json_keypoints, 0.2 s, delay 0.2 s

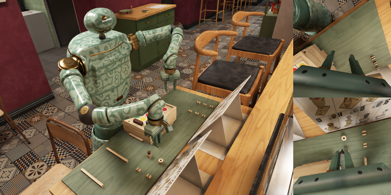R 602 -200 129, 2 0 -100, 0 -100 0, 15. L 399 226 133, 0 0 -100, 71 71 0, 46. Base. Camera 1014 -724 813, -55 63 -55, 78 62 -7
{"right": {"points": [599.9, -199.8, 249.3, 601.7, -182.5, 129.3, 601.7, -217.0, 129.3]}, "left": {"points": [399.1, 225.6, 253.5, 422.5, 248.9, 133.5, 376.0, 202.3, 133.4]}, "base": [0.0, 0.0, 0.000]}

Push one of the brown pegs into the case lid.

{"right": {"points": [518.7, -161.1, 272.9, 519.0, -150.8, 153.0, 519.0, -171.2, 152.9]}, "left": {"points": [398.7, 225.4, 253.8, 422.3, 248.9, 133.8, 375.8, 202.2, 133.7]}, "base": [-0.1, -0.2, 0.000]}
